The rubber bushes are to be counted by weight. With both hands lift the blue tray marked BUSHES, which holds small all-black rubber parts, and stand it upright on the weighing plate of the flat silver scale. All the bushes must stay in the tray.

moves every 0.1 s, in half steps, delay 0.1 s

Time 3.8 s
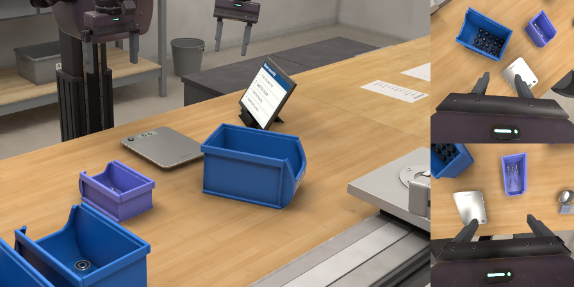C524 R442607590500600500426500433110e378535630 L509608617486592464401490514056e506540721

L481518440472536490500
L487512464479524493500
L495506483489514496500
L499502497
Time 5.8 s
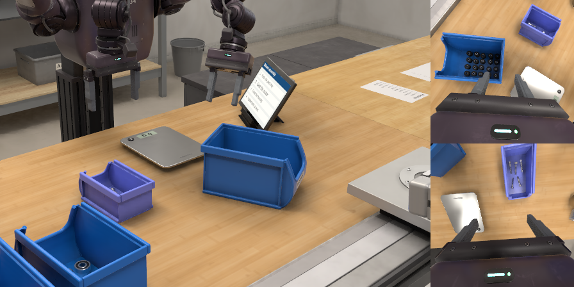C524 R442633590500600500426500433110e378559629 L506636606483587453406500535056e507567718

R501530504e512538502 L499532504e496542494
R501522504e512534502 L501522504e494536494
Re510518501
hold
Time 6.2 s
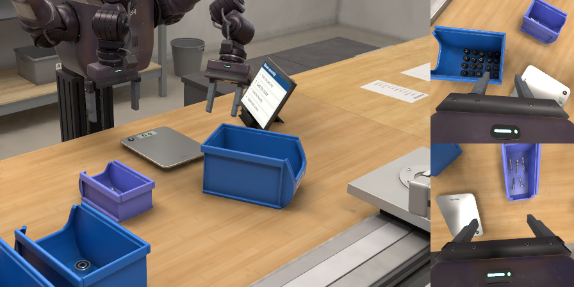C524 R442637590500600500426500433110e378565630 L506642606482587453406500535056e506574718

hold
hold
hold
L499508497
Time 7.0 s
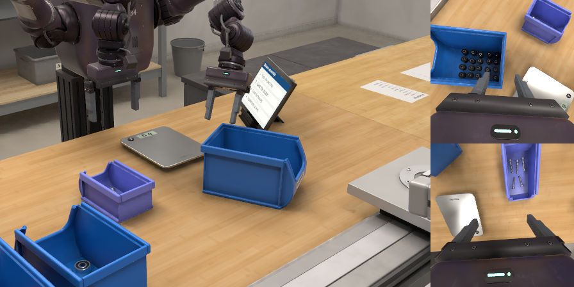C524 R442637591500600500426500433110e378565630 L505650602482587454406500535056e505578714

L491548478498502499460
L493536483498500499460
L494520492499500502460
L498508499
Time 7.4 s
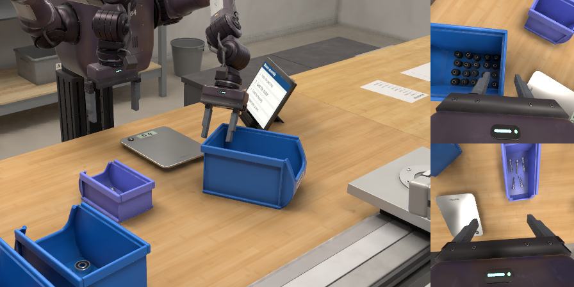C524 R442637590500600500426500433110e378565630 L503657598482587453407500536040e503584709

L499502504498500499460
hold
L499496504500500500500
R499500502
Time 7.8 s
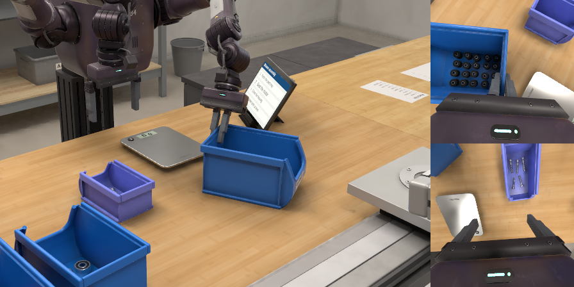C524 R442637591500600500426500433110e378565630 L503657598482586453407500536010e503584709

hold
hold
L501498504
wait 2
R515498499496498494494 L492498506500502500500
R535498491492494487475e504498501 L483498507500504500500
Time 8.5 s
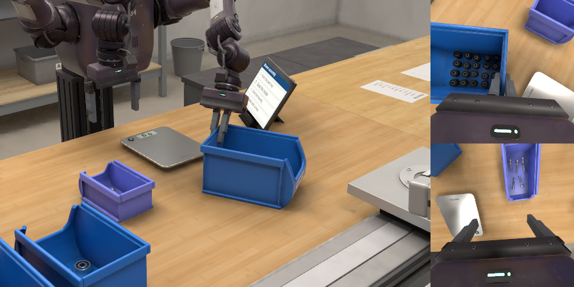C524 R443638590502600499426500432110e378565630 L503657598482586453407500536010e504584709

R560500481483490477500 L468498508500510500500
R585502470474486465460 L457498508500514500500
R607508461465482454460 L444498510500516500500
R617512456458480449467 L435498511500518500500
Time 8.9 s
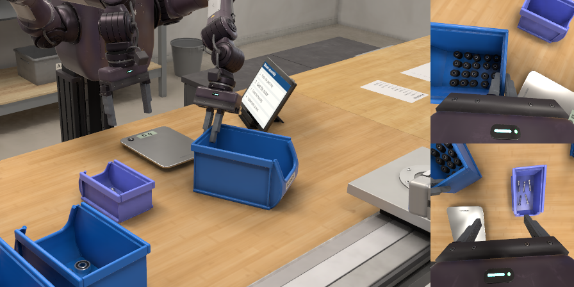C524 R461639583526595482435504425074e374568628 L494657599478586454410500544010e503583709

R605512460458482451500 L439498511500518500500
R585510468462484457500 L452498509500514500500e484496490
R558508480471490469500 L468498508500510500500
R533506490482494479500 L478498507500506500500
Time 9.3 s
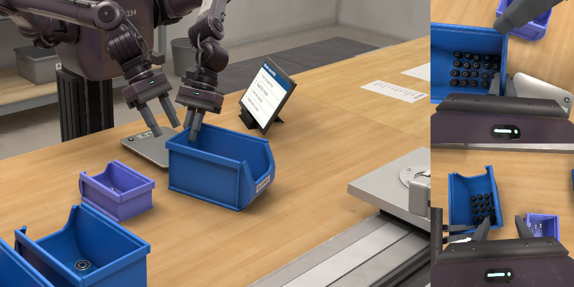C524 R479642576553577465444501417056e371576623 L484657600474586457415500552010e501581709

R514502496491496488500 L492498506500504500500
hold
R499498502498500499500 L501498504
hold
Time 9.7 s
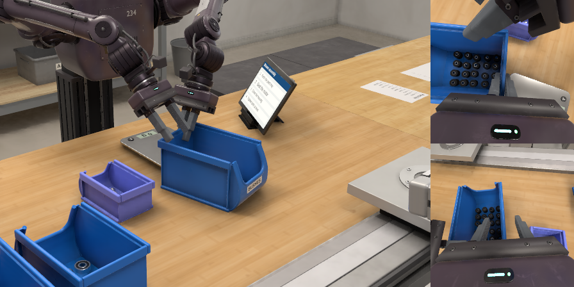C524 R482642574559571462446500416056e369577623 L482657600473586457416500554009e501581708

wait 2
R501496504 L500498506
R500496506 L500496506
L500496506
hold
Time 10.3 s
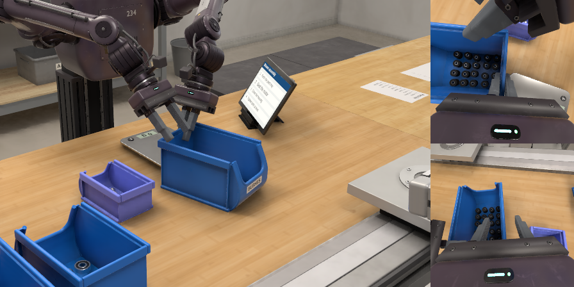C524 R482642575559571462446500416056e369577623 L482657601473586458416500555009e501581709

hold
R504504499
R512512496
R522524491
R531534485
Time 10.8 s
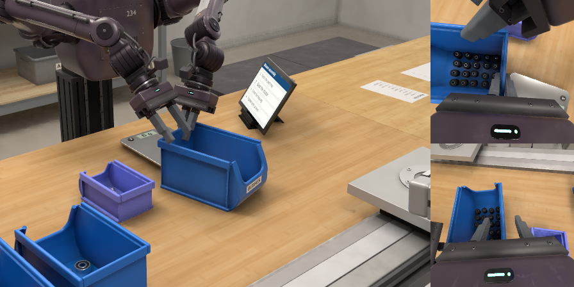C524 R485645573559571462446500416056e373578622 L482657601473586458416500554009e501581709

R534538482500502500500
R531534483500502500460
R524524487500500500460
R515516495498500499460
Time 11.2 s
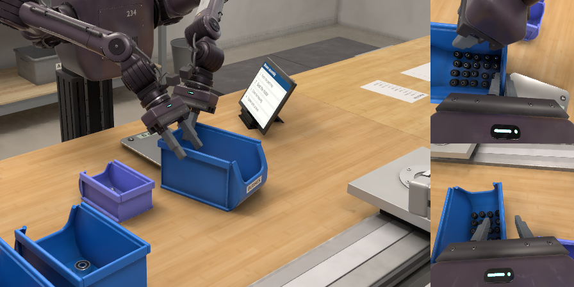C524 R492653568559571462445500416056e382582620 L482657601473586458416500555009e501581709

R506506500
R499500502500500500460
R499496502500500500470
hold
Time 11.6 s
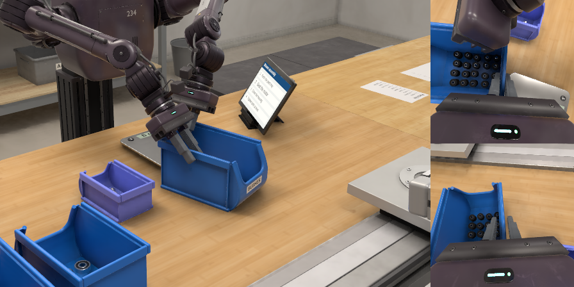C524 R492654568559571461445500416012e383582620 L482657601473586458416500554009e501581709

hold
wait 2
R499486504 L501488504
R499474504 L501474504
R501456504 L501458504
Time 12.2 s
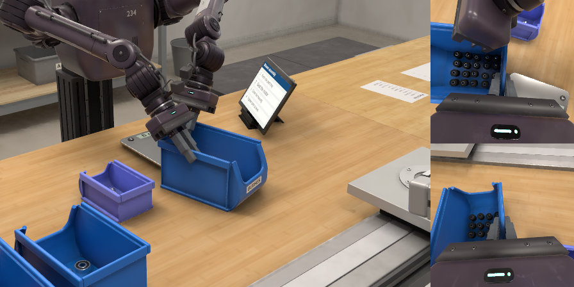C524 R492653568559571461445500416012e383581621 L482656600472586458416500555010e501580709

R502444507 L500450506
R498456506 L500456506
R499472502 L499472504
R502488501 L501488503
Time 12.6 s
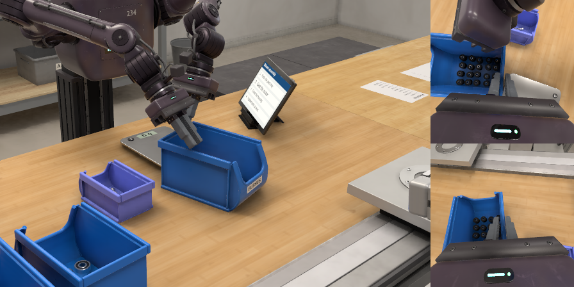C524 R492643568559571461445500416014e382578622 L482646601473586457416501554011e499576710

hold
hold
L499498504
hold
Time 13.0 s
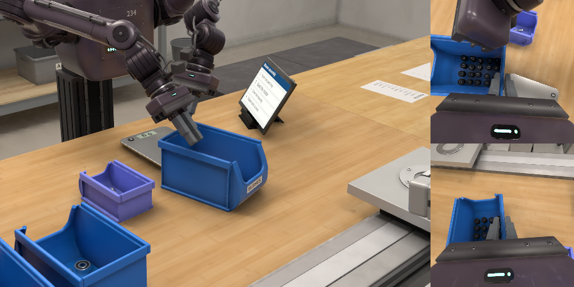C524 R493643568559571461445500416013e382578622 L482646601473586458416500554010e499576710

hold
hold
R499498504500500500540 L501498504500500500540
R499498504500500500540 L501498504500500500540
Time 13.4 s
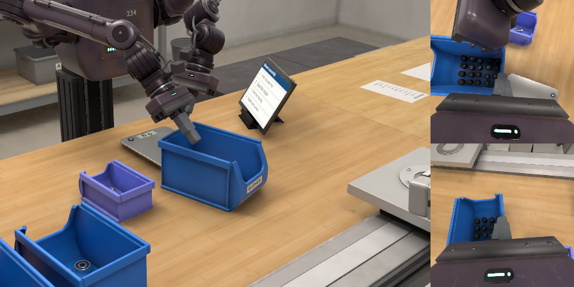C524 R492643568559571461445500416000e382578622 L482646601473586458416500554000e499576710

R499496504500500500540 L501498504500500500540
R499496504500500500540 L499498504500500500540
R501498503500500500540 L499498504500500500540
R501498503500500500534 L499498504500500500528
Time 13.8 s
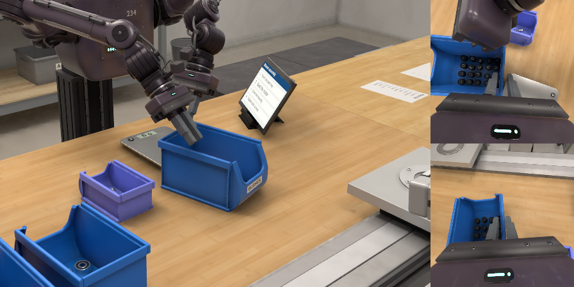C524 R492643568559571461445500416036e382578622 L482646601473587458416500554042e499576710

hold
R499498504
R499502504 L501504504
R499512504 L501512504
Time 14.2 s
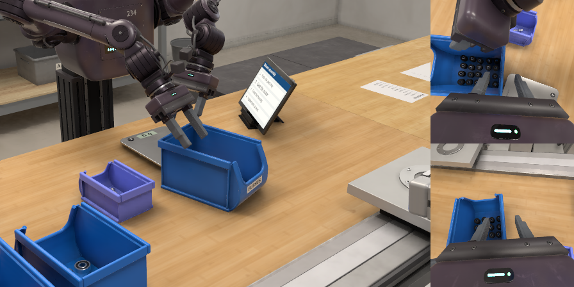C524 R492643568559571461445500416056e382578622 L482646601473587458416500554055e499576710

R499526504 L501526504
R499542504 L499540502
R499544504498500499460 L499544502500500500460
R499534504498500499460 L501534504500500500460
